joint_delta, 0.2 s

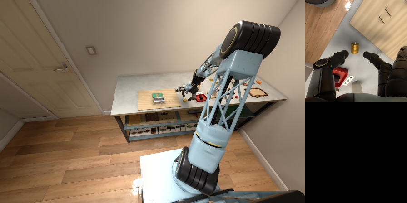R joints 36 36 11 107 1 34 -60, 662 -276 69, 12 7 -99, 84 52 14, 42, tips 0 -34 176, 30 123 158, 0 31 178, -30 125 157. Torso joints 505. Camera 18 189 804, 66 -12 -75, -18 -98 0

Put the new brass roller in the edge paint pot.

R498517499503498481500499t500500500i500502499m500501500r500499500
